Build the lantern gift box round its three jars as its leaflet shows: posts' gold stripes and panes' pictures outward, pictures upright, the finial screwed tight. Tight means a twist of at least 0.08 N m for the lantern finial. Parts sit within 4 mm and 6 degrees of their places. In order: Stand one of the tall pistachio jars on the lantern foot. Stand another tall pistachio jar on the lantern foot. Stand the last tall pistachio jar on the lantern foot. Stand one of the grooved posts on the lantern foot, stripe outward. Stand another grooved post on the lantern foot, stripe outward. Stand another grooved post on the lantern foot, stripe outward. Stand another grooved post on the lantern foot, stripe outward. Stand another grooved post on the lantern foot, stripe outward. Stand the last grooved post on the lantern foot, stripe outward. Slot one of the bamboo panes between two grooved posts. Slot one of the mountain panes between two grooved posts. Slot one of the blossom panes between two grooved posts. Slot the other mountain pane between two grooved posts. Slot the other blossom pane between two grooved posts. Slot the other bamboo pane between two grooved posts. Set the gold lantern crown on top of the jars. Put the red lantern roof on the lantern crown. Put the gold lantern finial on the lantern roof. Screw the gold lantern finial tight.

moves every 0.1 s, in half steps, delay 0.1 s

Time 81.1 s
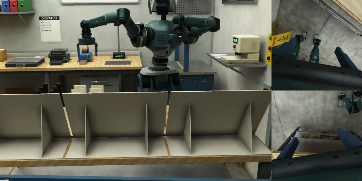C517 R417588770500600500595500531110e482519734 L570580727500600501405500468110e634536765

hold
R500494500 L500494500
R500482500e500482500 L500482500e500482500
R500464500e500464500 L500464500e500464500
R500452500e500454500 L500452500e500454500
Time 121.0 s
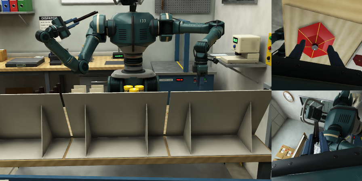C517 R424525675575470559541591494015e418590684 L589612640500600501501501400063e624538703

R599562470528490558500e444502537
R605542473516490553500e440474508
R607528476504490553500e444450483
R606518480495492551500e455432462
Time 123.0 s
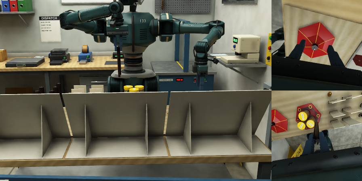C517 R478561642500600500400500498015e409522668 L589612640500600501501501400063e623538703

R500500500500500500500
R500502500
R500524500
R500552500
R499574501
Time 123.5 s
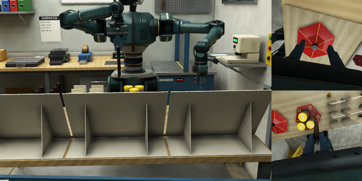C517 R478564642500600500400500498015e409524667 L589612640500600501501501400063e623538703

R499584501
R500586500
R500586500501502501500
R499586501
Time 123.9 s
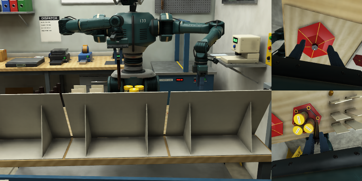C517 R478582642500600500400500498015e407533667 L589612640500600501501501400063e623538703

R500586500500500500500
R499578501
R499564501
R500538500
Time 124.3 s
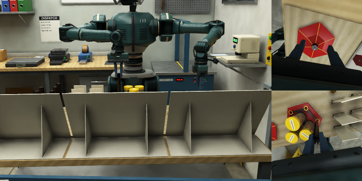C517 R478598642500600501400500499015e407540667 L589612640500600501501501400063e623538703

hold
hold
hold
R500500500
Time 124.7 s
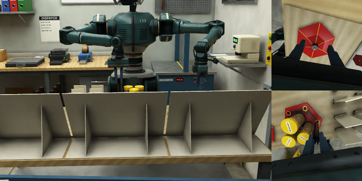C517 R478603643500600501400500499015e407542667 L589612640500600501501501400063e623538703

hold
R499506499
R499512499
R497516500500498500500
R499518499
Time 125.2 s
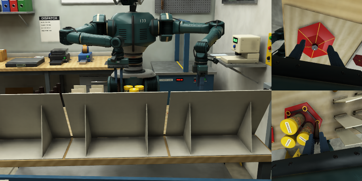C517 R477605642500600501400500498015e407543667 L589612640500600501501501400063e623538703

R500514500
hold
hold
hold
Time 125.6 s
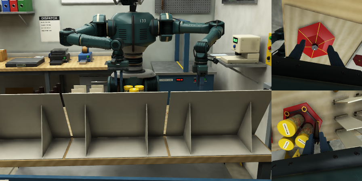C517 R477607642500600500400500498015e407544667 L589612640500600501501501400063e623538703

R500506500
R500510500
R500514500
R500512500
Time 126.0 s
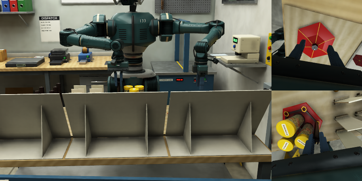C517 R477609642500600500400500498015e407545667 L589612640500600501501501400063e623538703

R500508500
hold
hold
R500508500500500500517
hold
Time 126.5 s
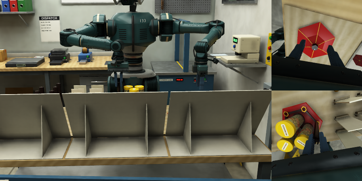C517 R477609642499600500400499498016e408546667 L589612640500600501501501400063e623538703

hold
hold
R500482500
R500454500e494472500
